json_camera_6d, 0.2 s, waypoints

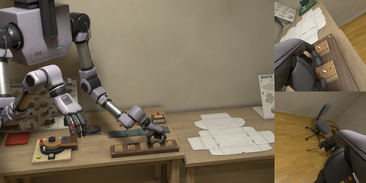R -239 139 1338, 3 92 38, 76 23 -61, 96, tips 15 -12 123, 26 105 124, 5 106 125, -16 106 122, -40 102 103. L 107 289 1925, 2 93 38, -95 14 -28, 15, tips 15 -25 109, 23 -66 110, 5 -45 65, -12 -43 57, -28 -39 52. Base. Camera 1879, -2 -92 -38
{"right": {"position": [-0.239, 0.139, 1.338], "rotation": [0.652, -0.306, 0.693, 0.758, 0.233, -0.610], "gripper": 0.096, "thumb": [0.015, -0.012, 0.123], "index": [0.026, 0.105, 0.124], "middle": [0.005, 0.106, 0.125], "ring": [-0.016, 0.106, 0.122], "little": [-0.040, 0.102, 0.103]}, "left": {"position": [0.107, 0.289, 1.925], "rotation": [0.311, 0.350, -0.884, -0.950, 0.137, -0.280], "gripper": 0.015, "thumb": [0.015, -0.025, 0.109], "index": [0.023, -0.066, 0.110], "middle": [0.005, -0.045, 0.065], "ring": [-0.012, -0.043, 0.057], "little": [-0.028, -0.039, 0.052]}, "base": [0.000, 0.000, 0.000]}

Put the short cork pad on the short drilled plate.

{"right": {"position": [-0.239, 0.139, 1.338], "rotation": [0.652, -0.306, 0.693, 0.758, 0.233, -0.610], "gripper": 0.096, "thumb": [0.015, -0.012, 0.123], "index": [0.026, 0.105, 0.124], "middle": [0.005, 0.106, 0.125], "ring": [-0.016, 0.106, 0.122], "little": [-0.040, 0.102, 0.103]}, "left": {"position": [0.107, 0.289, 1.925], "rotation": [0.311, 0.350, -0.883, -0.950, 0.137, -0.280], "gripper": 0.014, "thumb": [0.014, -0.025, 0.109], "index": [0.023, -0.065, 0.110], "middle": [0.005, -0.045, 0.065], "ring": [-0.012, -0.043, 0.057], "little": [-0.027, -0.039, 0.053]}, "base": [0.000, 0.000, 0.000]}
